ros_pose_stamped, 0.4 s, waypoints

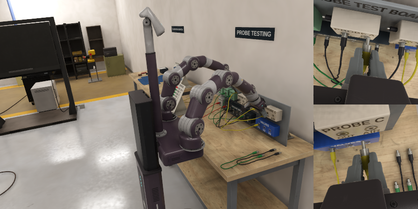R 634 -31 215, 54 0 -84, 0 -100 0, 13. L 638 252 296, 54 -1 -84, -1 -100 1, 13. Base. Camera -357 -1145 867, 24 90 -35, 95 -29 -10
right_pose: {position: {x: 0.6341, y: -0.0308, z: 0.2150}, orientation: {x: 0.959, y: -0.001, z: 0.284, w: 0.001}}
right_gripper: {position: 0.0133}
left_pose: {position: {x: 0.6375, y: 0.2518, z: 0.2960}, orientation: {x: 0.959, y: -0.004, z: 0.283, w: 0.004}}
left_gripper: {position: 0.0132}
base: {forward: 0.0000, left: 0.0000, turn_left: 0.000}

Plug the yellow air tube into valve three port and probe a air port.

right_pose: {position: {x: 0.6341, y: -0.0308, z: 0.1670}, orientation: {x: 0.958, y: 0.002, z: 0.285, w: -0.002}}
right_gripper: {position: 0.0001}
left_pose: {position: {x: 0.6349, y: 0.2568, z: 0.2800}, orientation: {x: 0.958, y: 0.001, z: 0.287, w: 0.000}}
left_gripper: {position: 0.0000}
base: {forward: 0.0002, left: 0.0002, turn_left: 0.000}
